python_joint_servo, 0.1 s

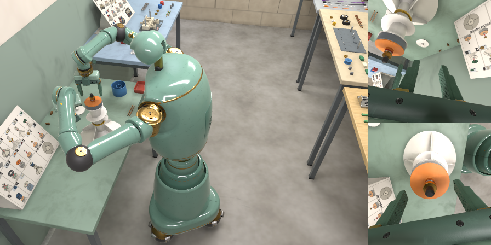R joints 121 12 -93 93 145 -110 12, 462 0 1037, 0 0 -100, -97 -23 0, 84. L joints 113 62 -83 122 120 -74 29, 493 162 1073, 37 -52 -77, 81 58 0, 36. Torso joints 250. Base. Camera -220 1119 1992, 13 -72 -69, -98 -19 0
right.servo_j([2.119, 0.216, -1.618, 1.619, 2.534, -1.923, 0.212])
right.gripper.move(0.084)
left.servo_j([1.980, 1.084, -1.442, 2.134, 2.088, -1.289, 0.506])
left.gripper.move(0.036)
torso.move(0.250)
base.move(0.000, 0.000, 0.000)

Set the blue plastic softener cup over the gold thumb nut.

right.servo_j([2.119, 0.217, -1.618, 1.622, 2.533, -1.922, 0.213])
right.gripper.move(0.110)
